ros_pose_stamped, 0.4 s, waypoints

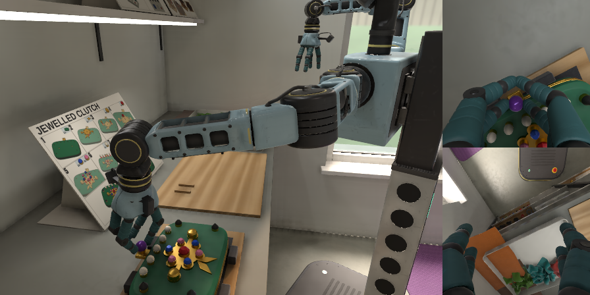R 365 -247 327, 0 0 -100, 0 100 0, 112, tips 19 -66 131, 19 66 131, -19 66 131, -19 -66 131. L 295 703 71, 14 0 -99, -3 -100 -1, 0, tips 19 5 130, 19 -6 130, -19 -17 131, -19 16 131. Base. Camera -167 1001 476, 58 -73 -36, -78 -62 0
right_pose: {position: {x: 0.3654, y: -0.2472, z: 0.3269}, orientation: {x: 0.000, y: -1.000, z: 0.000, w: 0.001}}
right_gripper: {position: 0.1117}
right_thumb: {thumb_x: 0.0186, thumb_y: -0.0658, thumb_z: 0.1312}
right_index: {index_x: 0.0186, index_y: 0.0657, index_z: 0.1312}
right_middle: {middle_x: -0.0186, middle_y: 0.0657, middle_z: 0.1312}
right_ring: {ring_x: -0.0186, ring_y: -0.0657, ring_z: 0.1312}
left_pose: {position: {x: 0.2947, y: 0.7031, z: 0.0711}, orientation: {x: -0.997, y: 0.017, z: -0.071, w: 0.002}}
left_gripper: {position: 0.0000}
left_thumb: {thumb_x: 0.0185, thumb_y: 0.0051, thumb_z: 0.1302}
left_index: {index_x: 0.0186, index_y: -0.0058, index_z: 0.1304}
left_middle: {middle_x: -0.0186, middle_y: -0.0165, middle_z: 0.1307}
left_ring: {ring_x: -0.0186, ring_y: 0.0159, ring_z: 0.1309}
base: {forward: 0.0000, left: 0.0000, turn_left: 0.000}

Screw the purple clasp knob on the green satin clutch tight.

right_pose: {position: {x: 0.3649, y: -0.2475, z: 0.3270}, orientation: {x: 0.000, y: -1.000, z: -0.001, w: 0.001}}
left_pose: {position: {x: 0.2923, y: 0.6963, z: 0.0711}, orientation: {x: -0.969, y: 0.237, z: -0.069, w: -0.014}}
left_gripper: {position: 0.0005}
left_thumb: {thumb_x: 0.0185, thumb_y: -0.0038, thumb_z: 0.1260}
left_index: {index_x: 0.0186, index_y: 0.0093, index_z: 0.1226}
left_middle: {middle_x: -0.0186, middle_y: -0.0001, middle_z: 0.1241}
left_ring: {ring_x: -0.0186, ring_y: -0.0007, ring_z: 0.1243}
base: {forward: -0.0001, left: 0.0001, turn_left: 0.000}
